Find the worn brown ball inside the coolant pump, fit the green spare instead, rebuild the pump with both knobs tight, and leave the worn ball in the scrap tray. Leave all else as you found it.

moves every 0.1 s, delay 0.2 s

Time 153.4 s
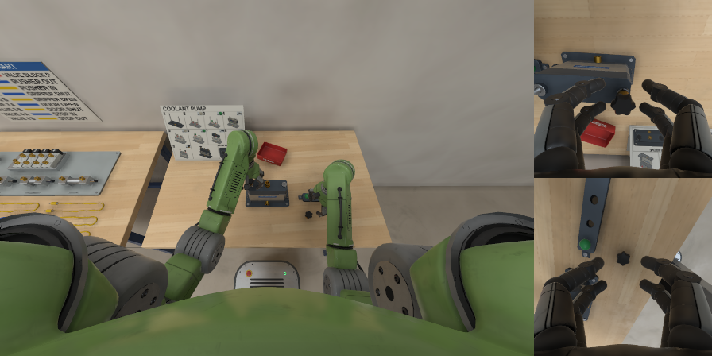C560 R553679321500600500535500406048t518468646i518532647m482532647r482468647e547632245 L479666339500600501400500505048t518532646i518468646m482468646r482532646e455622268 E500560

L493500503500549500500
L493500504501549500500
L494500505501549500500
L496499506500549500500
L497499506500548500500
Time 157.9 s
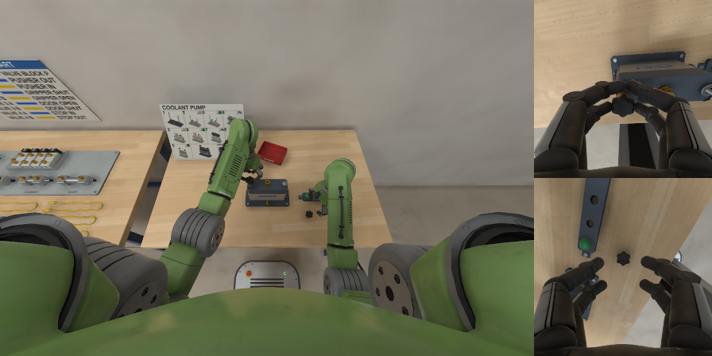C560 R553677320500600500535500406048t518468646i518532647m482532647r482468647e547631245 L479664348500600499600500498000t518511641i518496639m482478646r482524646e457609275 E500560

L495497497500465500500i500503499m500524490
L495499496500465500500t500498499r500475490
L495499496500465500500t500499500i500501500m500523491r500476491
L496499495500465500500t500499500i500500499m500521491r500478491
L497499494500465500500t500501500i500499500m500521492r500478492
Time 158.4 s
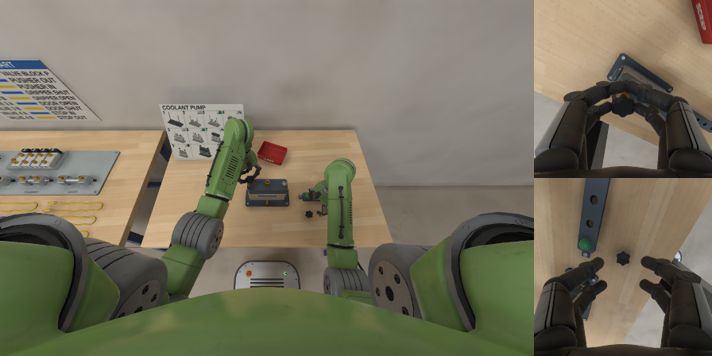C560 R553677321500600500535500406048t518468646i518532647m482532647r482468647e547631245 L476663347501600500581499558000t518510641i518497639m482478646r482523646e456613274 E500560

L497499495500465500500m500520492r500479492
L497499495499465500500
L498499494499465500500t500498499i500502499m500523491r500476490
L499500494500466500500t500495498i500506498m500526489r500473489
L500500493500466500500t500495498i500507497m500528488r500472488
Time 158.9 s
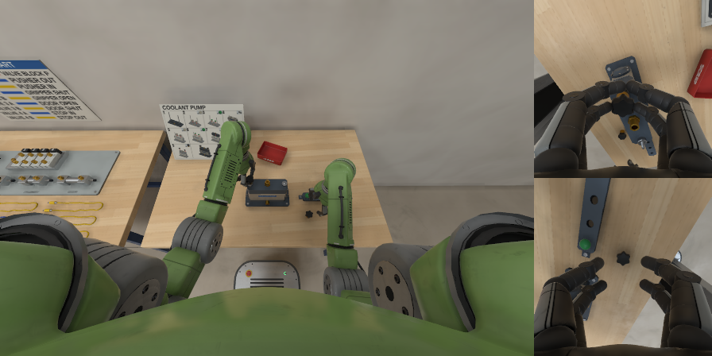C560 R553677321500600500535500406048t518468646i518532647m482532647r482468647e547631245 L474663345501600500529500596000t518511642i518496639m482477646r482523646e455616272 E500560

L500499493500465500500i500505497m500527488
L501499494500465500500t500497499i500503498m500525489r500474489
L502500494500465500500t500498499i500501499m500524490r500476490
L503500495500465500500t500499500i500501500m500523491r500477491
L503500495499465500500i500501500m500522492
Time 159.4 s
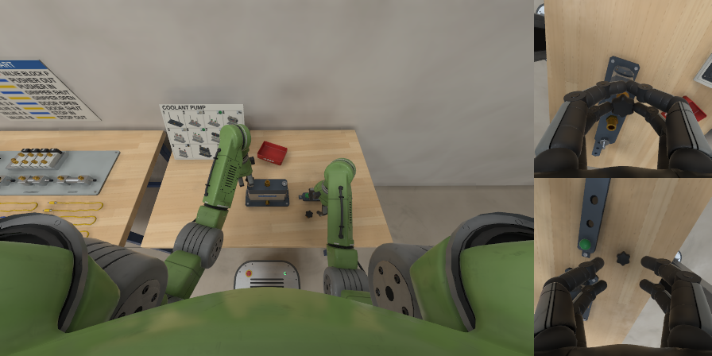C560 R553677321500600500535500406048t518468646i518532647m482532647r482468647e547631245 L474663342501600501465499594000t518510641i518497639m482478645r482523646e454620270 E500560

L504499495499465500500i500501500
L504499496500466500500t500499500i500501500r500478492
L504499497500466500500t500500499i500501500m500521492e501502499
L504500497500465500500t500500499i500499500r500479492
L504500497500465500500t500501500m500520493r500480492e501500499
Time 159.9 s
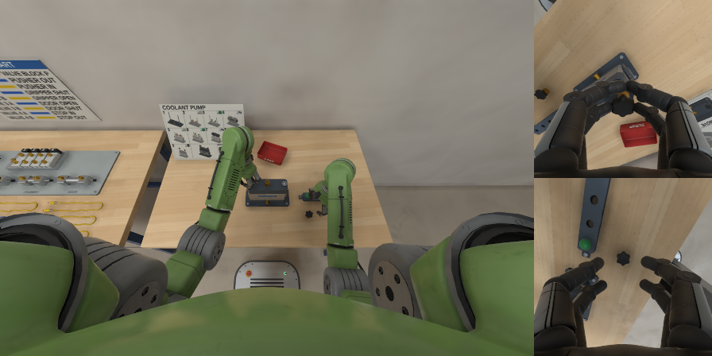C560 R553677321500600500535500406048t518468646i518532647m482532647r482468647e547631245 L477663340500600501416500554000t518510642i518496640m482477646r482523646e455624269 E500560

L505500498500465500500t500499500i500501500m500522492r500478492
L505500499500465500500t500496498i500505497m500526489r500474489e502498501
Re500502501 L505499500500465500500t500495498i500506497m500527489r500473489
L505499500500465500500t500497499i500504498m500525490r500474490e502500502
L505499500501465500500i500503499r500475490e502499501
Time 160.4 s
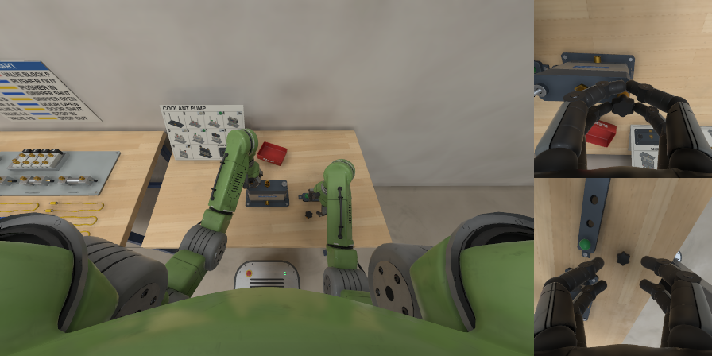C560 R552679321500600500535500406048t518468646i518532647m482532647r482468647e547632245 L479665339499600501400499492000t518510641i518497639m482478646r482523646e456626269 E500560

L505499500501466500500t500499499i500502499m500524490r500476490
L504499501500466500500t500499500i500501500m500523491r500477491e502499503
L504499503500465499500t500499500i500501500m500522492r500478492
L504499504500465499500t500499500e503499505
L503500504500465500500t500500499i500500499m500521492
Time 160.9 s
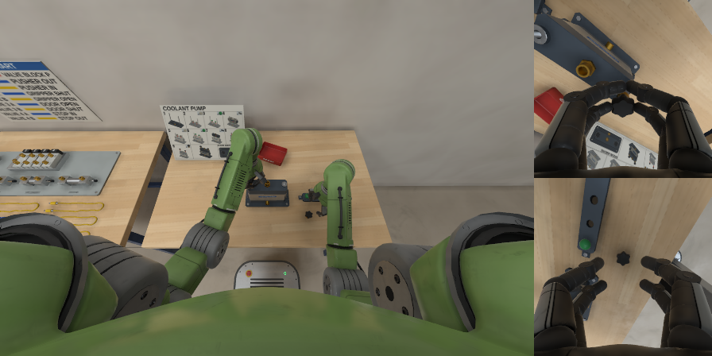C560 R552679321500600500535500406048t518468646i518532647m482532647r482468647e547632245 L482665340499600500425499434000t518510641i518496639m482477646r482523646e457626271 E500560

L502499504501465500500t500501500i500499500m500520492r500479492
L501499504501465500500e502498504
L500499504500465500500t500498499i500503499m500523491r500476490
L500499504500466500500t500496498i500505497m500526489r500474489
L500499504501467500500i500505498
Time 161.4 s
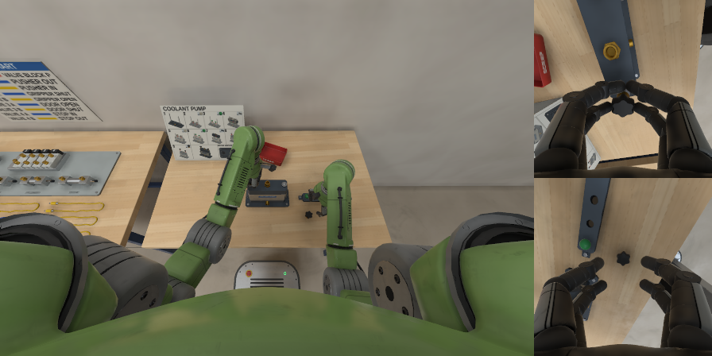C560 R552679321500600500535500406048t518468646i518532647m482532647r482468647e547632245 L483665343499600500481499402000t518511642i518496640m482477646r482523646e458626273 E500560

L499499503500471500500t500497499
L499498502500476500500i500503499m500525490
L499499501500482500500r500475490
L499499501501487500500t500498499i500502499m500524490
L499500500500493500500t500499500i500501500m500523491r500477491
